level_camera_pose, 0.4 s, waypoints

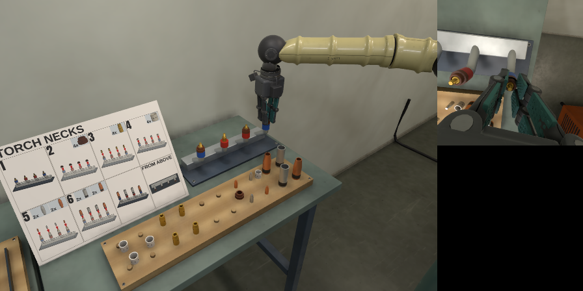R 156 534 917, 0 100 0, 91 0 41, 17. Camera 643, -1 58 81, 100 2 0
R539633479500600500591500541017

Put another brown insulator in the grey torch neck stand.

R539634479500600500591500541027
